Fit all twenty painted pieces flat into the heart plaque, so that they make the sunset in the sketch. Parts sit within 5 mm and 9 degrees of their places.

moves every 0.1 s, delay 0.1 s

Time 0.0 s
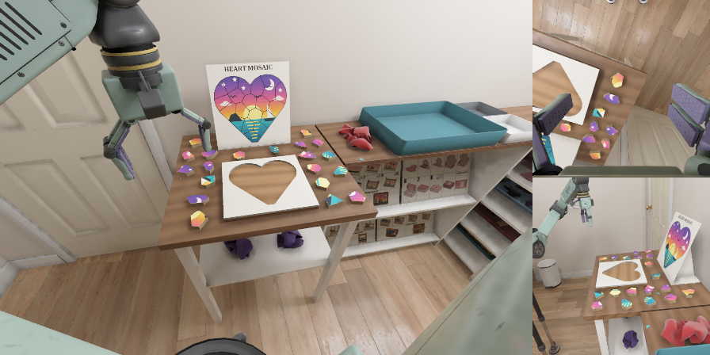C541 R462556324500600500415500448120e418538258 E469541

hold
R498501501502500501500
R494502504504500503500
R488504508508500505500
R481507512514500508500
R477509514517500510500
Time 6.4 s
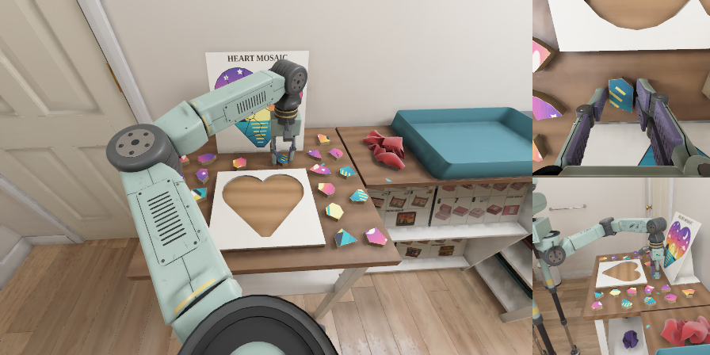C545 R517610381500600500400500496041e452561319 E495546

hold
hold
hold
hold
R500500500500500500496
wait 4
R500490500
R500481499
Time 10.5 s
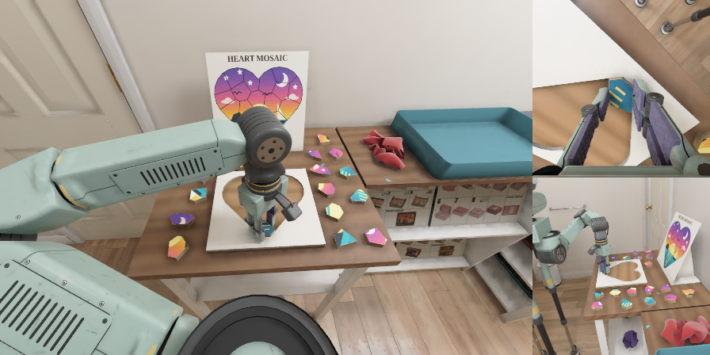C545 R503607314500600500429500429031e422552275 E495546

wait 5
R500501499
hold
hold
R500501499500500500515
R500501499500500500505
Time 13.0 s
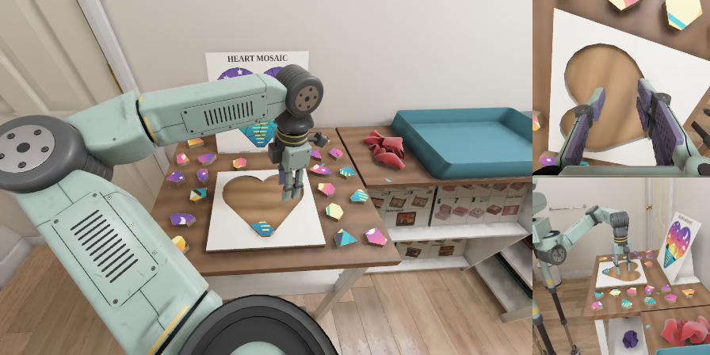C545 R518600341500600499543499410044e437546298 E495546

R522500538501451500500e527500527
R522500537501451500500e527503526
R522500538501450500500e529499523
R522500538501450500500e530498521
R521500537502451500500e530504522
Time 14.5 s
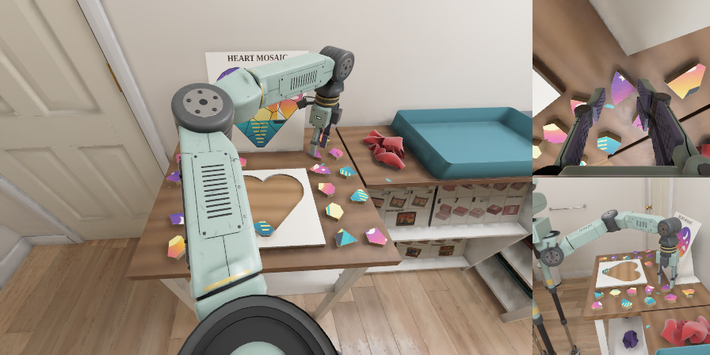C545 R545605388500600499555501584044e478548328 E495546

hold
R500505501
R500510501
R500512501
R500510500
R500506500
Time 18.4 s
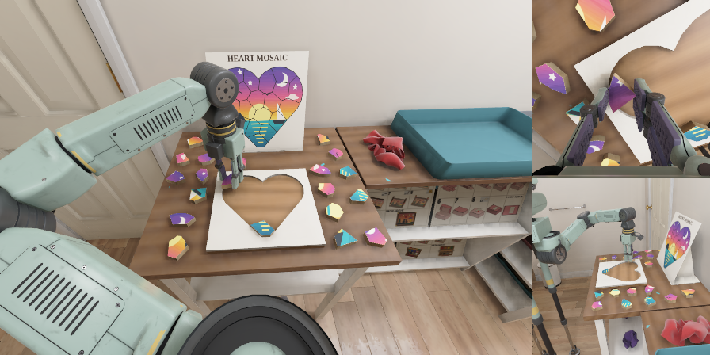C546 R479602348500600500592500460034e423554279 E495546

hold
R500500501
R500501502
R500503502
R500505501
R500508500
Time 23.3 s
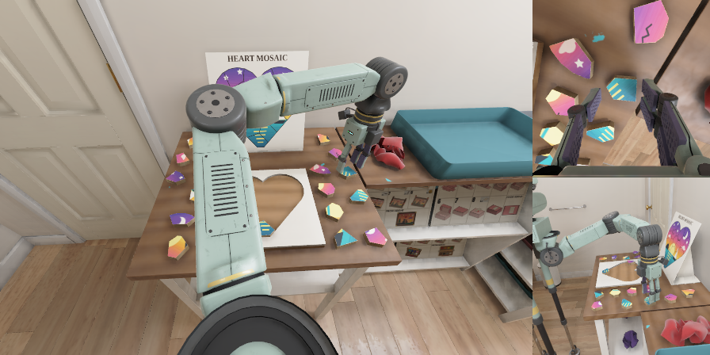C545 R566605366500600500588500547055e484549330 E495546

R499512501
R500511500
R500507500
hold
hold
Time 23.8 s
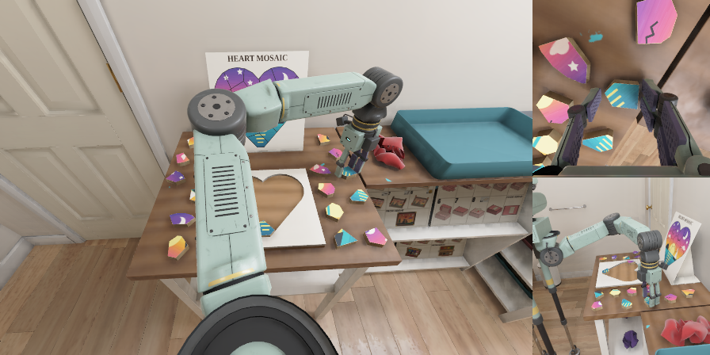C545 R566610366500600499588500548055e483551330 E495546

R500499500500500500487
R500500500
hold
hold
hold
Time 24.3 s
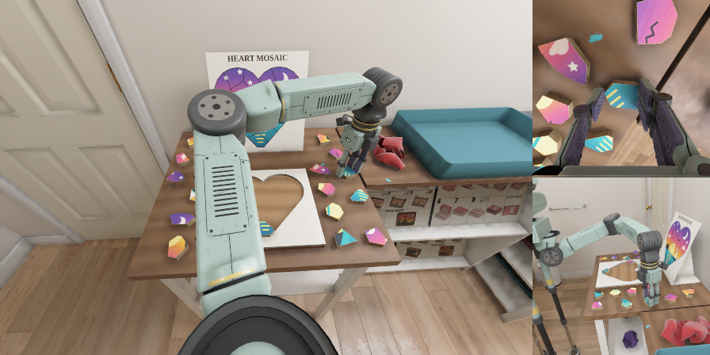C545 R566610366500600500588500548045e483551330 E495546

hold
R500500500500500500496
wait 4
R500491500
R499481499
R494476496500503500500
R487477490500507500500
R476481482500514500500
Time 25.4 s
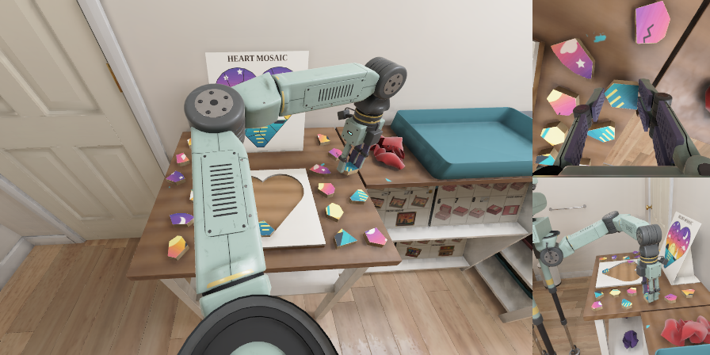C545 R565604365500600500589500546045e483548329 E495546

R465486473500520500500
R454492466499526500500
R448497462499529501500e445509477
R447500460499530501500e446515475
R448501460498530501500
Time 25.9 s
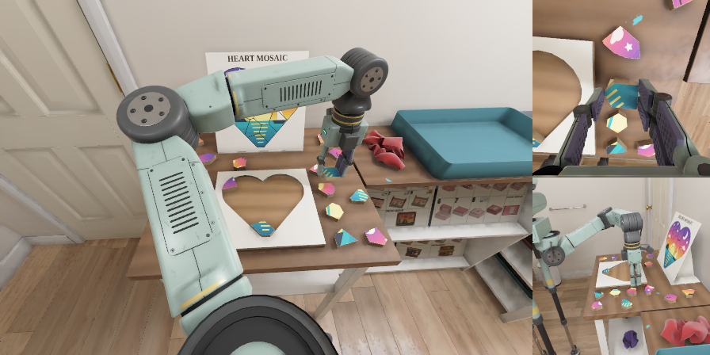C545 R545597350500600501600500508045e460547319 E495546

R447501460498530501500
R447500460499530501500e451513458
R451500463499528501500e457506454
R459501469498523501500e467502457
R472506478498517501500e476497464
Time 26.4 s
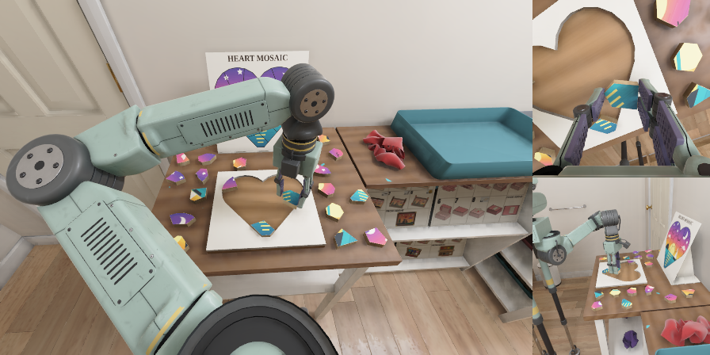C545 R517597329500600501589500455045e434554298 E495546

R483510486499510500500e486501477
R491510494499505500500
R497508499
R500505500
hold
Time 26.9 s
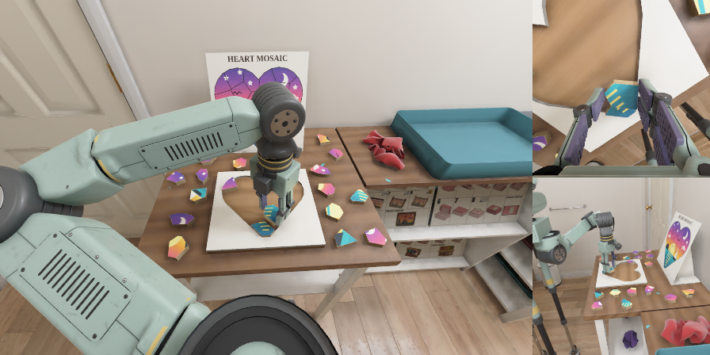C545 R508602322500600500580500440045e426556287 E495546

hold
hold
R501501500
R501503499
R501505499
R500506500
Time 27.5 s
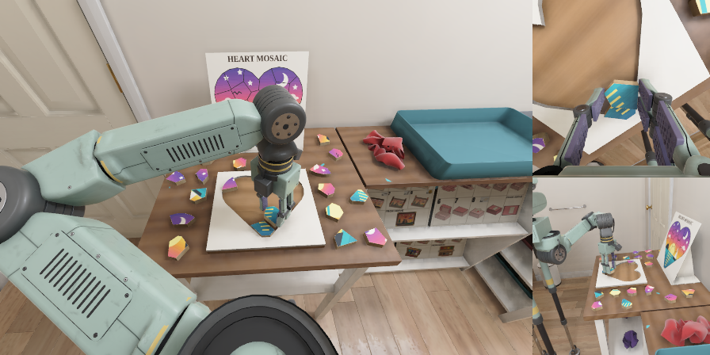C545 R509603321500600500580500440045e426556288 E495546

R500508500
R500509500
R500507499
R500503498
R500501498
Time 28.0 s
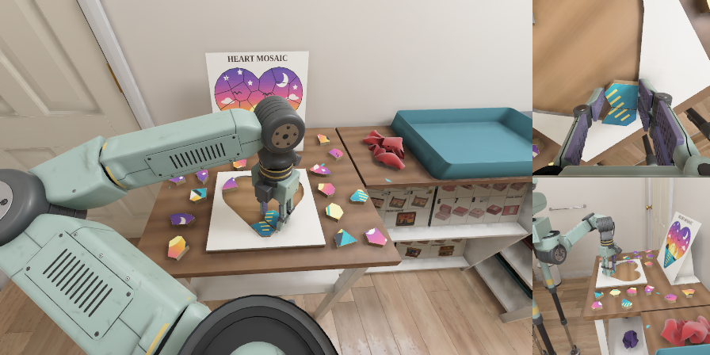C546 R509607321500600500580500440045e426558288 E495546

R500501499
hold
hold
hold
R501500499500500500514
R501500499500500500506
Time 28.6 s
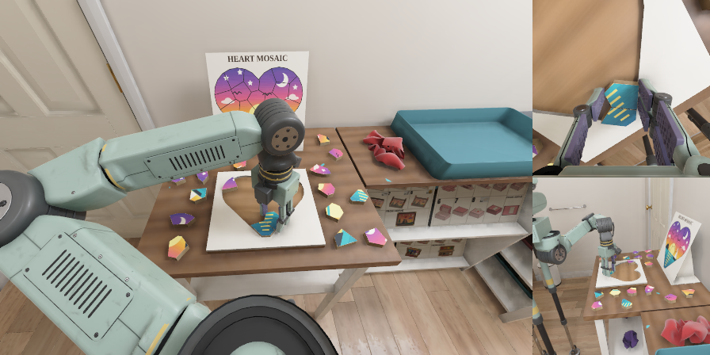C545 R509607321500600500580500440046e426558287 E495546

R500500500
hold
R500496500
R500489500
R496485502500501500500
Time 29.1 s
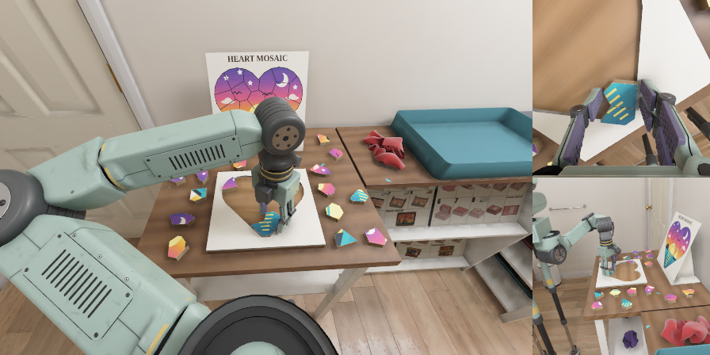C546 R509606321500600500580500440051e426558287 E495546

R490486504500503500500
R479491508500508500500e493498483
R465496513500514500500e488498471
R452499518500519500500e486497463
R444500522500522500500e487498462
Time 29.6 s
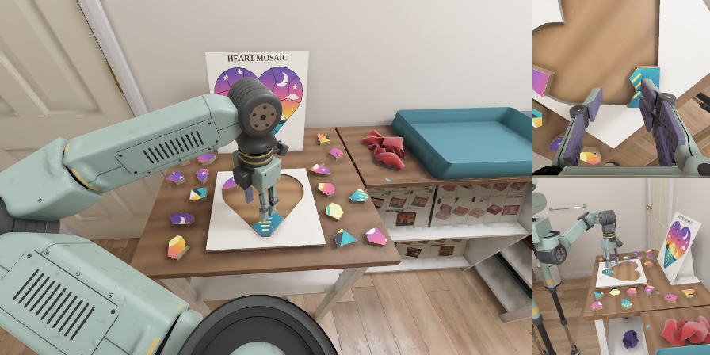C545 R497600325500600500569500428051e423556280 E495546

R441500523500524500500e490501467
R439501524500525501500e494496471
R442502523500523501500e496498480
R448504520501521501500e496505487
R459508516501517501500e498500490
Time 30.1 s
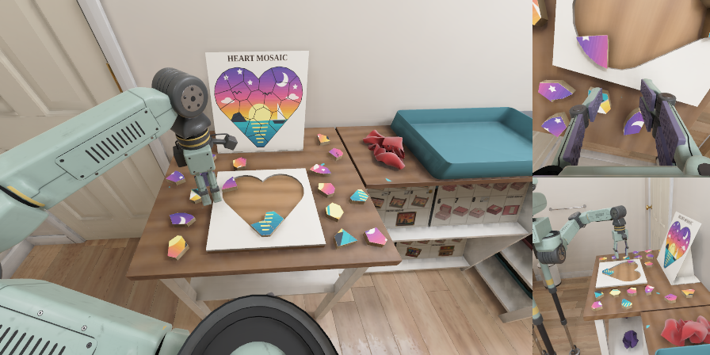C545 R465601337501600499532499405051e418556263 E495546

R474512510500511501500e500497495
R486510506500506501500e499501497
R495506503e499501498
hold
hold
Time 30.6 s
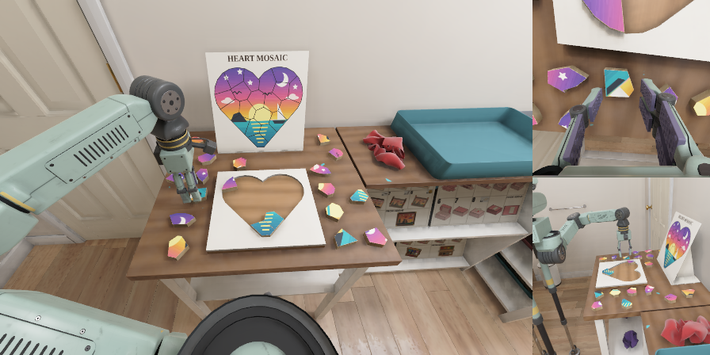C546 R455605341500600499517499402051e417557260 E495546

hold
hold
R500505502
R500510503500499500500
R500512503
R500510501
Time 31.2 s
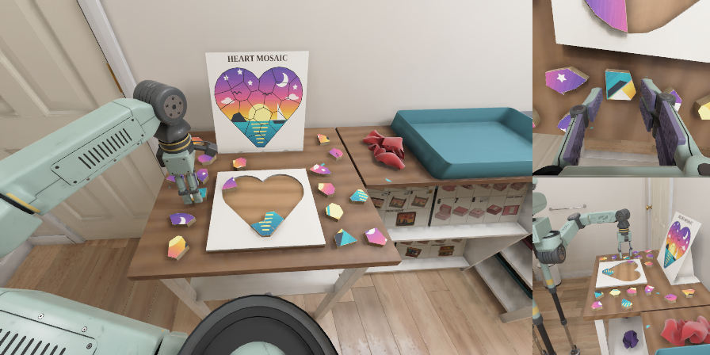C546 R455608342500600500518500402051e417557261 E495546

R500506500
hold
hold
R500500500500500500486
hold
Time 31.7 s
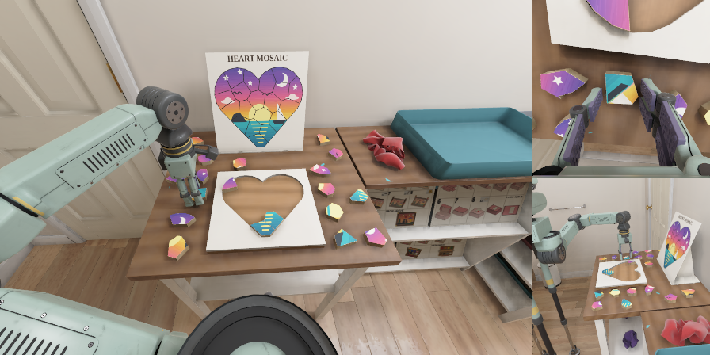C545 R455610342500600500518500402051e417559261 E495546

hold
hold
hold
hold
R500500500500500500496
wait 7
R500490500
R501481499500501500500
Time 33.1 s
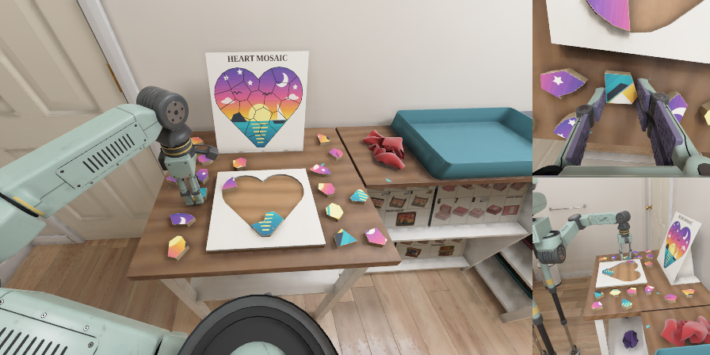C545 R455610342500600500518500402041e417559261 E495546

R504477499500505500500
R509478498500510500500
R518482497500520500500
R527487495500530500500
R535493493500539500500
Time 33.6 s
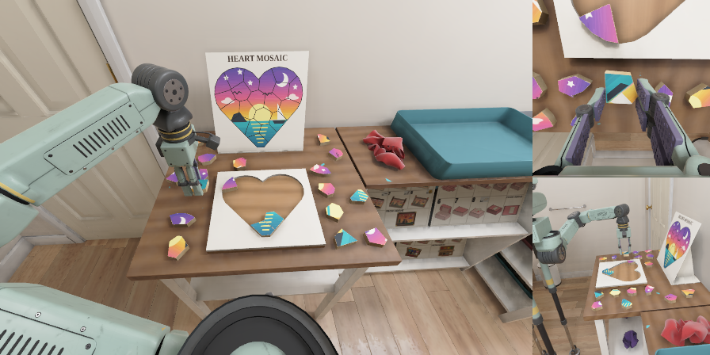C545 R459600341500600500502500400041e418554262 E495546

R538498492500543500500e505494513
R539501492499544500500e506491514
R541500492499545499500e506500521
R540500493499545499500
R539500492500545499500e508501523
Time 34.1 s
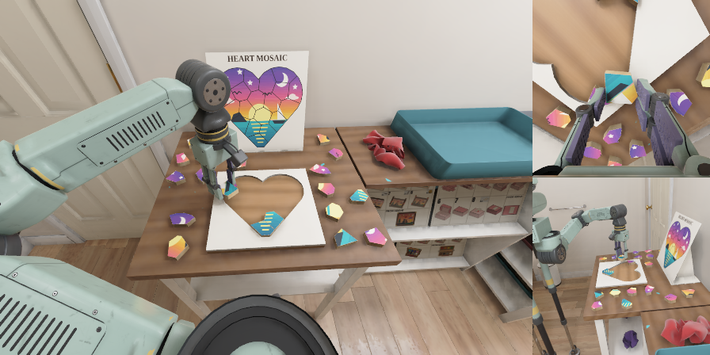C545 R479598337499600500429500429041e420553271 E495546

R540500492500545499500e511493522
R539500492500544500500e512499527
R539500492500545500500e513507532
R539500492499544499500e515510534
R535500493499539500500e516508532
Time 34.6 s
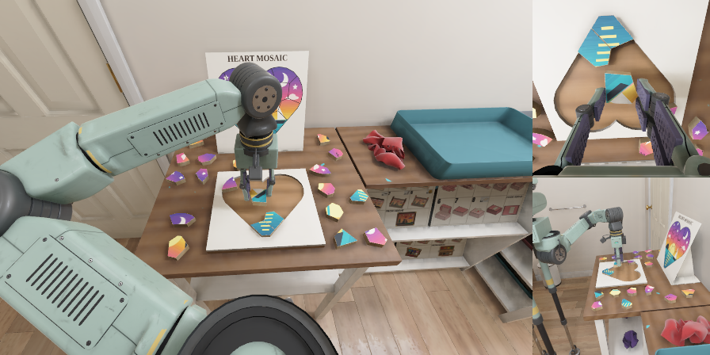C546 R501598333500600501400500508041e426554286 E495546

R530501494500534500500e516508528
R522505496500525499500e511508519
R513509498500514499500
R505510499500506500500
R502508499500502500500
